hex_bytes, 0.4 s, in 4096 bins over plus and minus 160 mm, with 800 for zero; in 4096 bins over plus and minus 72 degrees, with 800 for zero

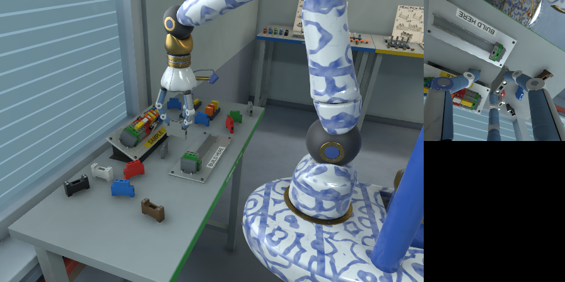R -75 384 792, -1 100 0, -40 -1 -92, 46, tips 0 -37 146, 26 13 148, -25 13 148. Base. Camera 551, 2 49 87, 100 -4 0

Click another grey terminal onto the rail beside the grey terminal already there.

94759EAFE8077FC7ABC69800800800800800800800800800800800800
